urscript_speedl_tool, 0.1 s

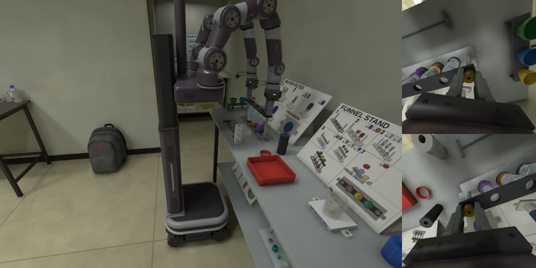R 361 372 980, -1 100 0, 6 0 100, 27. L 319 374 1257, 0 100 0, 33 0 94, 27. Base. Camera 533, 0 46 89, 100 0 0

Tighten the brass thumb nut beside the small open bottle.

speedl(in_tool([0.000, 0.005, 0.001, -0.01, 0.03, 2.10]), a=5) # right
rq_move(209) # right
speedl(in_tool([0.000, 0.000, 0.000, 0.01, 0.00, 2.10]), a=5) # left
rq_move(209) # left
set_base([0.000, 0.000, 0.00])
